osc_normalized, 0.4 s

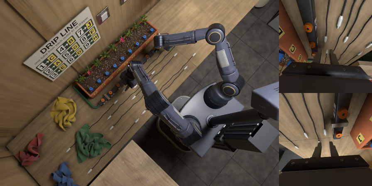R 557 -190 79, 0 -50 -87, 100 0 0, 26. L 553 246 78, 0 50 -87, -100 0 0, 26. Base. Camera 275 393 1307, 14 -15 -98, -72 -69 0

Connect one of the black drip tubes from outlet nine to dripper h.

[0.002, 0.009, -0.208, 0.002, 0.007, 0.007, 0.60, 0.006, 0.009, -0.212, 0.000, 0.000, 0.000, 0.60, 0.000, 0.000, 0.000]
